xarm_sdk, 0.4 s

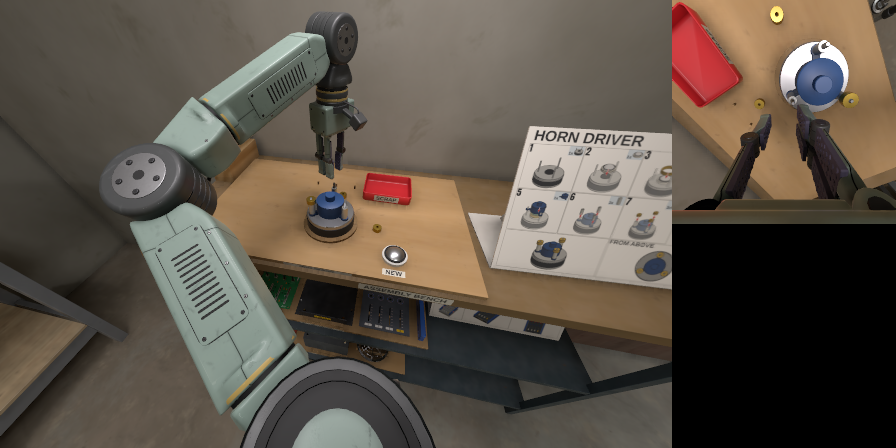R 735 18 146, 0 0 -100, -73 68 0, 32. Base. Camera 237 1 436, 71 1 -70, 2 -100 0
arm.set_servo_cartesian([735.4, 17.6, 145.8, -179.9, 0.3, -133.1])
arm.set_gripper_position(229)
base.move(0.0, 0.0, 0.0)

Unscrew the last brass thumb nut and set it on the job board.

arm.set_servo_cartesian([690.4, 45.6, 146.6, -180.1, 0.2, -173.8])
base.move(0.0, -0.1, 0.0)
